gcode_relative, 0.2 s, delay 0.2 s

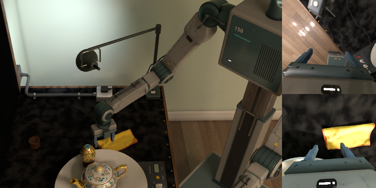R 514 -451 57, 0 0 -100, -93 38 0, 75. L 723 239 237, 0 0 -100, 0 -100 0, 110. Camera 1374 432 1543, -57 -45 -69, -66 75 6

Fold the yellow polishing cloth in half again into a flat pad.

T1 G91 G1 X0.9 Y-0.2 Z0.3 A0.1 B0.1 C0.1 S69.3
T2 G91 G1 X0.1 Y-0.1 Z0.0
